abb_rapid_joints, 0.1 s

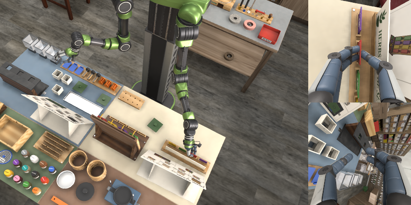R joints 40 -6 126 0 -100 0, 444 -526 1058, 66 -55 -50, 38 -32 86, 32, tips 0 -25 145, 12 23 146, -12 24 147. L joints 40 6 80 23 -35 116, 500 592 850, 13 47 -87, 99 -4 13, 0, tips 0 8 145, 12 -7 147, -12 -7 146. Torso joints 726. Base. Camera 1207 522 2602, -46 -18 -87, -48 87 8
T_ROB_R: MoveAbsJ [40.4,-5.6,126.0,0.3,-100.4,-0.3], vmax, fine, tool0;
T_ROB_R: g_MoveTo 31.6;
T_ROB_R: Set_thumb [0.0,-25.1,145.3];
T_ROB_R: Set_index [11.5,23.4,146.1];
T_ROB_R: Set_middle [-11.5,23.8,146.8];
T_ROB_L: MoveAbsJ [40.3,6.3,79.5,23.2,-35.0,115.6], vmax, fine, tool0;
T_ROB_L: g_MoveTo 0.0;
T_ROB_L: Set_thumb [0.0,8.4,145.0];
T_ROB_L: Set_index [11.5,-7.0,146.6];
T_ROB_L: Set_middle [-11.5,-7.2,146.4];
Set_torso [725.8];
Set_base [0.0,0.0,0.0];

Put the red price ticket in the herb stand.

T_ROB_R: MoveAbsJ [40.4,-5.6,126.0,0.4,-100.4,-0.3], vmax, fine, tool0;
T_ROB_R: g_MoveTo 31.8;
T_ROB_R: Set_thumb [0.0,-24.6,145.8];
T_ROB_R: Set_index [11.5,23.5,146.1];
T_ROB_R: Set_middle [-11.5,23.7,146.9];
T_ROB_L: MoveAbsJ [41.0,3.7,88.2,25.9,-39.9,115.1], vmax, fine, tool0;
T_ROB_L: Set_thumb [0.0,-3.4,139.4];
T_ROB_L: Set_index [11.5,2.8,141.7];
T_ROB_L: Set_middle [-11.5,1.9,142.6];
Set_base [0.1,-0.2,0.0];
